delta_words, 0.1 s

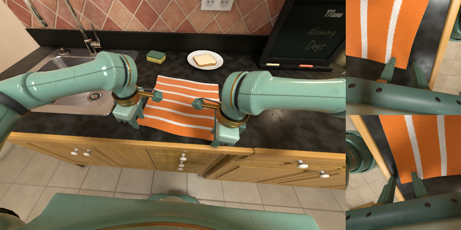R 141 370 169, 0 100 1, 22 -1 97, 37. L -127 370 236, 0 100 1, -24 1 -97, 35. Camera 383, 0 82 58, 100 0 0

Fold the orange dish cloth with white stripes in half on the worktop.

R down 3 away 1 tipnear 1 close 1 L down 5 away 1 tipnear 1 open 1
